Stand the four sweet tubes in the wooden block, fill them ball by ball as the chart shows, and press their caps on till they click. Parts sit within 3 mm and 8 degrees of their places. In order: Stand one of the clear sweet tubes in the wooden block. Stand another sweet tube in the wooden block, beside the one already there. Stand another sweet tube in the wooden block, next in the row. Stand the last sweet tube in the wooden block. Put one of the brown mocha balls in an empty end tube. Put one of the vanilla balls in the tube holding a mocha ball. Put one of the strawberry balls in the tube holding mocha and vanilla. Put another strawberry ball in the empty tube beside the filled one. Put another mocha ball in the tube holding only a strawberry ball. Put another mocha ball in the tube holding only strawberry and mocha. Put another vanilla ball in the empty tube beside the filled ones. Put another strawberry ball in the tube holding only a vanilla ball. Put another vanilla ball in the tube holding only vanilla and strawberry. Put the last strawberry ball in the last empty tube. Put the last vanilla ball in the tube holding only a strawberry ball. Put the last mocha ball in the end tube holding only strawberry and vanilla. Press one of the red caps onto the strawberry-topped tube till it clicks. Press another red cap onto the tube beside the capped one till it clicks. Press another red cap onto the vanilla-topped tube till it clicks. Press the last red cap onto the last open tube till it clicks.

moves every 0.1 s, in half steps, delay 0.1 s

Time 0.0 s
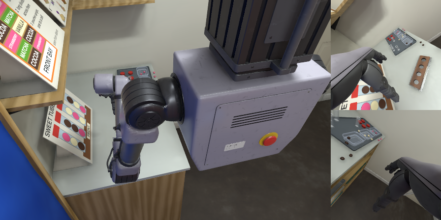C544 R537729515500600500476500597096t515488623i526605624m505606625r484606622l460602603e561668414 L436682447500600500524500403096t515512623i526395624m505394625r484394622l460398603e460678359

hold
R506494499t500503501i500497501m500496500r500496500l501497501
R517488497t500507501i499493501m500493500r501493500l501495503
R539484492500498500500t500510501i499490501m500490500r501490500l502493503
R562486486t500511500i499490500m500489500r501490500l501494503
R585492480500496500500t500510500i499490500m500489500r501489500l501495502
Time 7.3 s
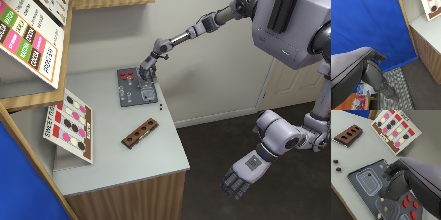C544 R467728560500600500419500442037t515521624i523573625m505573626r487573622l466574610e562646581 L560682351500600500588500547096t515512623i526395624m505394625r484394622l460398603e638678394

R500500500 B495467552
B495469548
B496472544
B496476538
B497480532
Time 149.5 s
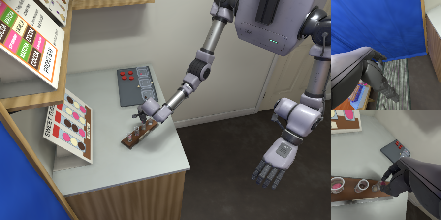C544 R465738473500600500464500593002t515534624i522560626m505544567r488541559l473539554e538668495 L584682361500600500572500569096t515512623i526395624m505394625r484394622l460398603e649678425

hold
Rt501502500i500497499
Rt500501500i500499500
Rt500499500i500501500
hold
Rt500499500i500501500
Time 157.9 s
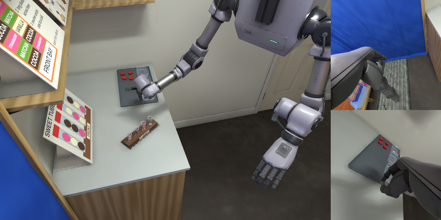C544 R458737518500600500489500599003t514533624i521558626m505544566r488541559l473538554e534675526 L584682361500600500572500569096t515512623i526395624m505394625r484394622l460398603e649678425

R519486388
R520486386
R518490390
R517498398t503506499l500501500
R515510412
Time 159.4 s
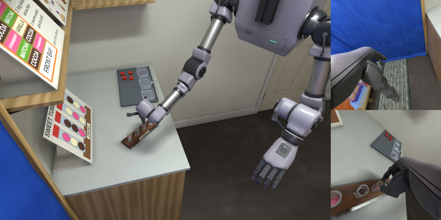C544 R465738473500600500489500599003t515533624i521558626m505544566r488541559l472539554e532663490 L584682361500600500572500569096t515512623i526395624m505394625r484394622l460398603e649678425

Rt501501500i500498500
Rt501499500i500500499
Ri500501500
Rt500499500
Rt500499500i500501500
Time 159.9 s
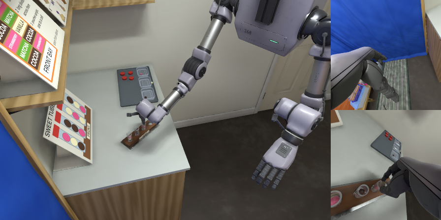C544 R465738473500600500489500599005t515531625i522559626m505544566r488541559l472539554e532663490 L584682361500600500572500569096t515512623i526395624m505394625r484394622l460398603e649678425

Rt500497500i500503500
Rt500496500i500505500m500500502r500499502l500499502
Rt500497500m500500505r500499504l500499504
Rt500499500m500500506r500499505l500499504
Rm500500505r500500505l500499503
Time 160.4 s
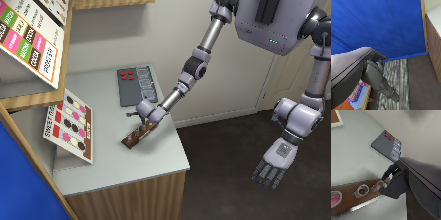C544 R465738473500600500489500599011t515527625i522564626m505543568r489540561l473538555e532663490 L584682361500600500572500569096t515512623i526395624m505394625r484394622l460398603e649678425

Rm500500503l500499502
Rm500500502
R500498500l500500501
R499496502
R498492511
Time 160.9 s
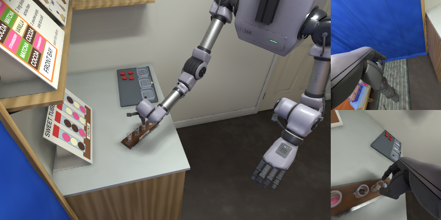C544 R465738473500600500489500599011t515527625i522565626m505543574r489540566l473537559e532663490 L584682361500600500572500569096t515512623i526395624m505394625r484394622l460398603e649678425

R498488525499496502500
R496490550498492503500
R493494577497488505500
R490498599496482507500
R491502609494478508500
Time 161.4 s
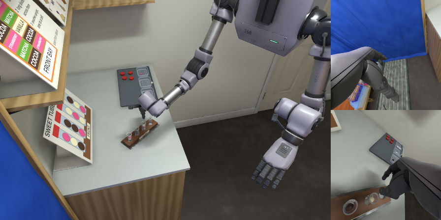C544 R464736486497600498483501598011t515527625i522565626m505543574r489540566l473538559e537670501 L584682361500600500572500569096t515512623i526395624m505394625r484394622l460398603e649678425

R491508616494474508500
R488510617494472508500
R486508615492472509500
R488508617492472509500
R489508615492472509500
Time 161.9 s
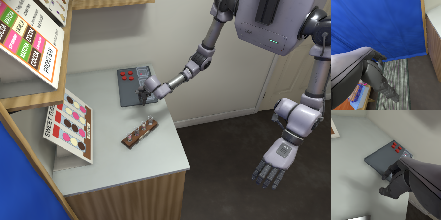C544 R461738515491599491459505591011t515527625i522565626m505543574r489540566l473538559e546678533 L584682361500600500572500569096t515512623i526395624m505394625r484394622l460398603e649678425

R488508612490472508500
R489506615490474508500
R487506614491474506500
R487508614489476505500
R487508614489478505500
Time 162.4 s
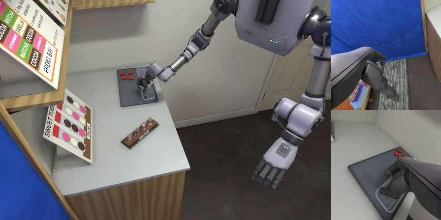C544 R458740545489597480438508578011t515527625i522565626m505543574r489540566l473538559e548669570 L584682361500600500572500569096t515512623i526395624m505394625r484394622l460398603e649678425

R488506617493484503500
R487506614496490502500
R487508611
R489508615
R489508615
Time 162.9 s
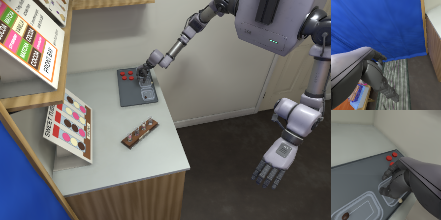C544 R455742574489596474429511570011t515527625i522565626m505543574r489540566l473538559e544650592 L584682361500600500572500569096t515512623i526395624m505394625r484394622l460398603e649678425

R487508614
R488510609
R488512605
R490514584
R493516565502500501500
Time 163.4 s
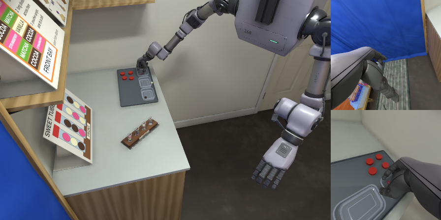C544 R452744603489596474430511570011t515527625i522565626m505543574r489540566l473538559e540645594 L584682361500600500572500569096t515512623i526395624m505394625r484394622l460398603e649678425

R496516543
R497514522
R497510508
R499508502
hold
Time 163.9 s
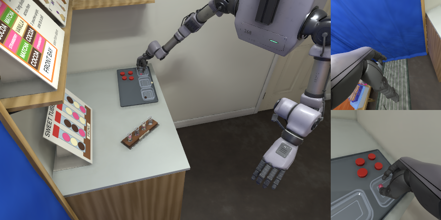C544 R451748611489596475429510570011t515527625i522565626m505543574r489540566l473538559e538649590 L584682361500600500572500569096t515512623i526395624m505394625r484394622l460398603e649678425

hold
hold
R499506502
R499516502
R500524500
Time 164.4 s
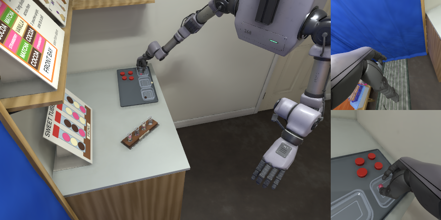C544 R451749611488596475429510570011t515527625i522565626m505543574r489540566l473538559e537650588 L584682361500600500572500569096t515512623i526395624m505394625r484394622l460398603e649678425

R501528498
R500526500
R498518499
hold
hold
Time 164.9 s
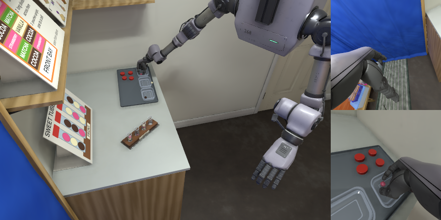C544 R451755611488596475429510570011t515527625i522565626m505543574r489540566l473538559e534656581 L584682361500600500572500569096t515512623i526395624m505394625r484394622l460398603e649678425

R502502501
hold
Ri500501500
hold
Rt500502500i500498500
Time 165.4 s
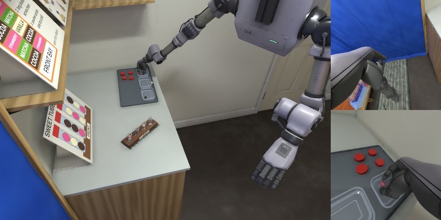C544 R451755611488596475429510570011t515527625i522564626m505543574r489540566l473538559e534656580 L584682361500600500572500569096t515512623i526395624m505394625r484394622l460398603e649678425

Rt500506500i499495500
hold
Rt500505500i499494500
Rt500505500i499494500
Rt501504499i500496499
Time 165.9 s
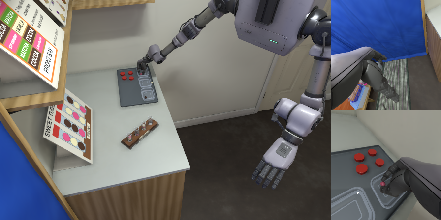C544 R451755611488596475430510570004t515532625i522560626m505543574r489540566l473538559e534656580 L584682361500600500572500569096t515512623i526395624m505394625r484394622l460398603e649678425

Rt501506498i499495497m500500497r500500497l500500498
hold
Rt501509498i499491498m500500497r500500497l500500497
R500494500i499492499m500500497r500500497
R500484500t501507499i499493499m500500497l500500498
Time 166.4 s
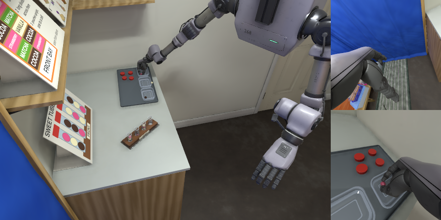C544 R451755611488596475430510570002t514533625i521558626m505543571r489540562l473538557e534656580 L584682361500600500572500569096t515512623i526395624m505394625r484394622l460398603e649678425

R500474500r500501498l500501498
R500468500t502507498
R500474500
R500484500
R501492498
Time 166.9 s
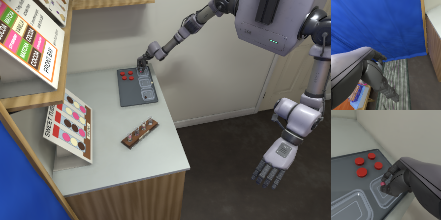C544 R451748611488596475430510570002t514534625i521559627m505543568r488541560l473539554e537651588 L584682361500600500572500569096t515512623i526395624m505394625r484394622l460398603e649678425

hold
hold
hold
R501492491
R503482478
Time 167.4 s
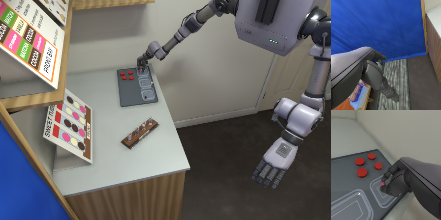C544 R451748611488596475430510570002t514534625i521559627m505543568r488541560l473539554e538650589 L584682361500600500572500569096t515512623i526395624m505394625r484394622l460398603e649678425

R507478457501500498500
R512480434502500497500
R517482413504500498500
R519484402504500498500
R521488396504500498500t503507498i499491497
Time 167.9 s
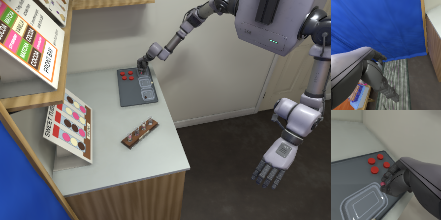C544 R454742595490597478430509571002t514534625i521559627m505543568r488541560l473539554e541644596 L584682361500600500572500569096t515512623i526395624m505394625r484394622l460398603e649678425

R519488391505500496500t503508498
R520490389505500496500m500501499
R519490391507500497500r500500499l500500499
R520490393507500497500m500500499
R519490391506500494500
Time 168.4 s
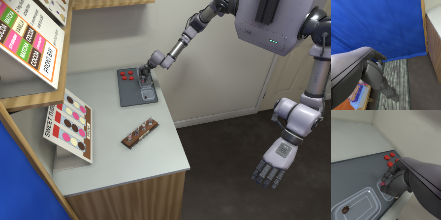C544 R459739567492598483430506572003t515533625i521558627m505544567r488541560l473539554e545650592 L584682361500600500572500569096t515512623i526395624m505394625r484394622l460398603e649678425

R518490390506500494500
R518490390507500497500
R520490393507500497500t502507498i499492497
R520490393508500496500t502508498i499491497
R519490391508500496500t502507498i499493497
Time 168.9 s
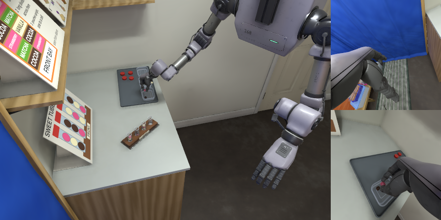C544 R464736539495599489431504572003t515533625i521558626m505544567r488541559l473539553e551668573 L584682361500600500572500569096t515512623i526395624m505394625r484394622l460398603e649678425

R519490391507500497500r500500501l500500501
R519490395507500497500m500500501
R518490392507500497500t502507499
R519490391507500497500
R519492395505500496500
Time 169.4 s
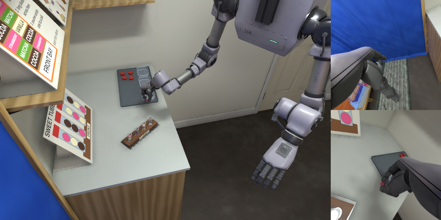C544 R469734510498600496431502572003t515533625i521558626m505544568r488541560l473539554e556680542 L584682360500600500572500569096t515512623i526395624m505394625r484394622l460398603e649678425

R519498398504500498500
R518506404504500498500
R516516424504500498500
R509522446503500499500
R504522472
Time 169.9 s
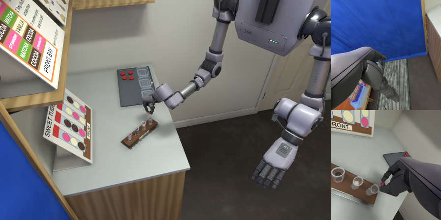C544 R473735487500600500431500572003t515533625i521558626m505544568r488541560l473539554e558680517 L584682361500600500572500569096t515512623i526395624m505394625r484394622l460398603e649678425

R502518489
R501512498
R500506500
hold
hold
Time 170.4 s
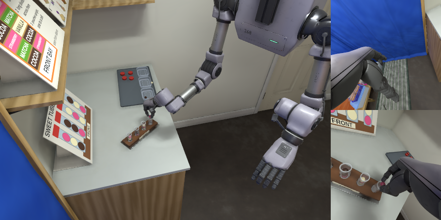C544 R474738484500600500431500572003t515533625i521558626m505544568r488541560l473539554e557679513 L584682361500600500572500569096t515512623i526395624m505394625r484394622l460398603e649678425

hold
Rt501504499i500497499
Rt500501500i500499500
Rt500499500i500501500
Rt500499500
Rt500499500i500501500
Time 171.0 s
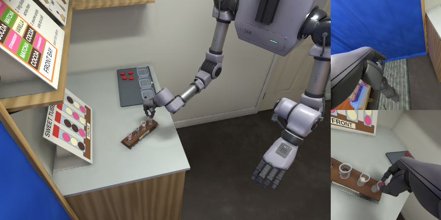C544 R474738484500600500431500572005t515532626i522560626m505544568r488541560l473539554e557679513 L584682361500600500572500569096t515512623i526395624m505394625r484394622l460398603e649678425

Rt500499500i500501500
Rt500495500i500505500
Rt500495499i500506499m500500503r500499503l500499502
Rt500497499i500504500m500500505r500499504l500499504
Rm500500505r500499505
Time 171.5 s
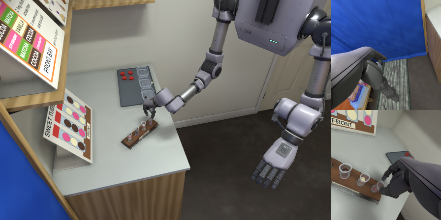C544 R474738484500600500431500572012t515527625i522565626m505544569r489541562l473538555e557679513 L584682361500600500572500569096t515512623i526395624m505394625r484394622l460398603e649678425

Rt500501500l500500503
Rm500500502
Rr500500501
R501498498
R499494504
R500490514500502500500
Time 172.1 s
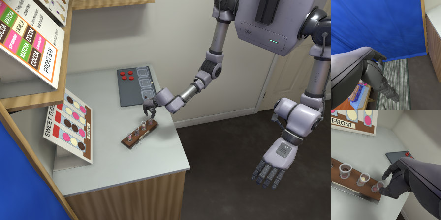C544 R474738484500600500431500572011t515528625i522565626m505544574r489540566l473538559e557679513 L584682361500600500572500569096t515512623i526395624m505394625r484394622l460398603e649678425

R499490538497506501500
R499492564496510502500
R499498588496516502500
R499504603493520503500
R498508612492524504500
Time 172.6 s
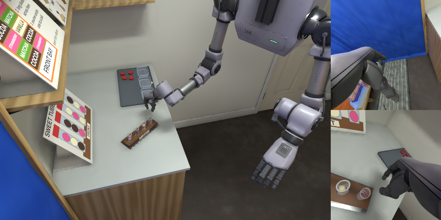C544 R474736499498600497438501578011t515528625i522565626m505544574r489540566l473538559e558681523 L584682361500600500572500569096t515512623i526395624m505394625r484394622l460398603e649678425

R498510616492526504500
R499512614494528506500
R498512612494528506500
R500512613493528507500
R499510614493530507500
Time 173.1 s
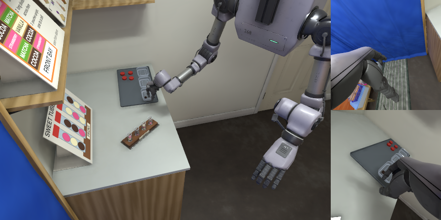C544 R473739528492599491458505591011t515528625i522565626m505544574r489540566l473538559e557678550 L584682361500600500572500569096t515512623i526395624m505394625r484394622l460398603e649678425

R499510614493530507500
R499510610494528508500
R501512611494526508500
R500512613496526507500
R498512612496524507500
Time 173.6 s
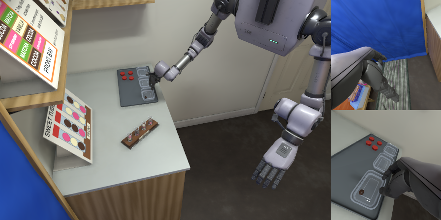C544 R473742558482598489482508598011t515528625i522565626m505544574r489540566l473538559e554667575 L584682361500600500572500569096t515512623i526395624m505394625r484394622l460398603e649678425

R499514607497522508500
R501516594498520506500
R499518574498514503500
R500516550499508502500
R502514530
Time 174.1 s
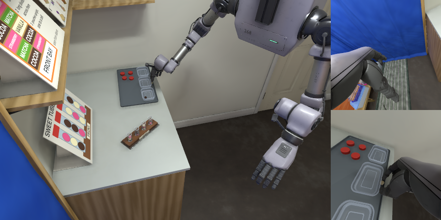C544 R473746582475596490499510599011t515528625i522565626m505544574r489540566l473538559e550656588 L584682361500600500572500569096t515512623i526395624m505394625r484394622l460398603e649678425

R501512513
R499508504
R499504502
hold
hold
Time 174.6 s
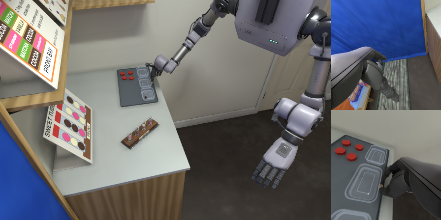C544 R473749585475596490499510599011t515528625i522565626m505544574r489540566l473538559e550656588 L584682361500600500572500569096t515512623i526395624m505394625r484394622l460398603e649678425

hold
R500508500
R501516498
R499524497
R500528500
R500526500
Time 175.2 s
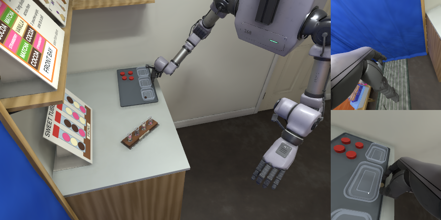C544 R473752585475596490499510599011t515528625i522565626m505544574r489540566l473538559e551659585 L584682361500600500572500569096t515512623i526395624m505394625r484394622l460398603e649678425

R500518500
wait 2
Ri500501500
hold
Rt501503500i500497500
Rt500506500i499495500
Rt500506500i499494500
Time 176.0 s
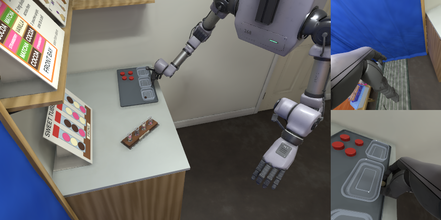C544 R473755585475596490499510599010t515528625i522565626m505544574r489540566l473538559e551661582 L584682361500600500572500569096t515512623i526395624m505394625r484394622l460398603e649678425

R501502498499500502500t500506499i499493499
Rt500506500i499493500
Rt501504498i500495498
Rt501507498i500493497m500500497r500500497l500500498
hold
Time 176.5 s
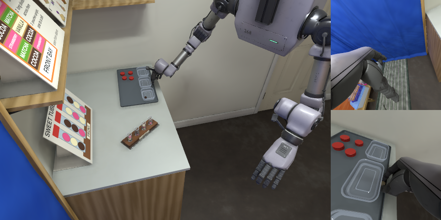C544 R473755585474596490499510599003t515533625i522560627m505544574r489540566l473538559e551661582 L584682361500600500572500569096t515512623i526395624m505394625r484394622l460398603e649678425

Rm500500497r500500497l500500497
R500494500t501506498m500500497r500500497
R500484500t501505499i500495499m500500497l500500498
R500474500m500500497r500501498l500501498
R500470500
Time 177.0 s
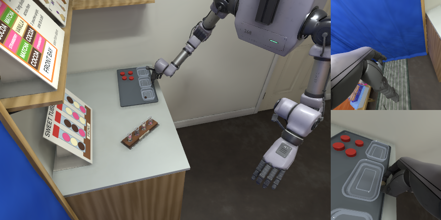C544 R473754585474596490499510599003t514534624i522559626m505544569r489540561l473538556e551660583 L584682361500600500572500569096t515512623i526395624m505394625r484394622l460398603e649678425

R500474500
R499482502
R500492500
hold
hold
